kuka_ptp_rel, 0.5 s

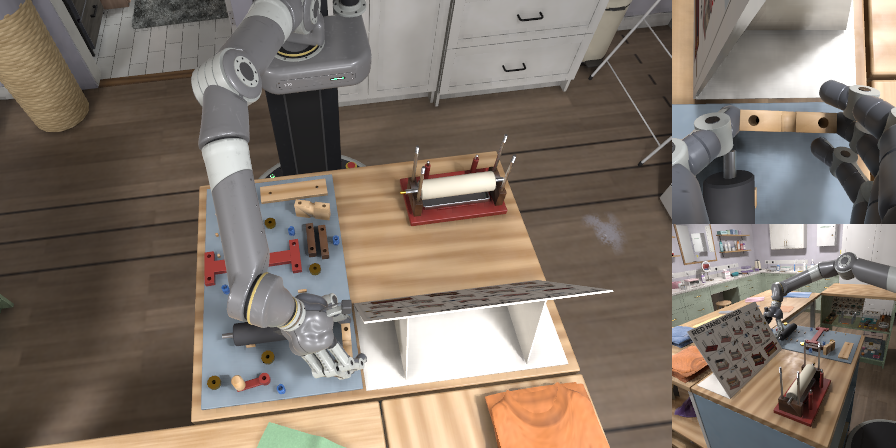R joints 25 72 37 51 -26 76 -25, 797 18 55, 4 50 -86, 100 -7 0, 79, tips 0 -49 176, 30 39 178, 0 54 178, -30 39 178. Torso joints 807. Base. Camera 1158 -5 1055, -54 4 -84, 13 99 -4

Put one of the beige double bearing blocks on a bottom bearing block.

PTP_REL {A1 0.78, A2 -2.21, A3 0.14, A4 1.70, A5 0.27, A6 0.66, A7 0.12}
GRIP(65.1)
SET_thumb({thumb_x 0.0, thumb_y -4.2, thumb_z 0.3})
SET_index({index_x 0.0, index_y 2.3, index_z -0.1})
SET_middle({middle_x 0.0, middle_y 2.1, middle_z 0.2})
SET_ring({ring_x 0.0, ring_y 2.6, ring_z -0.4})
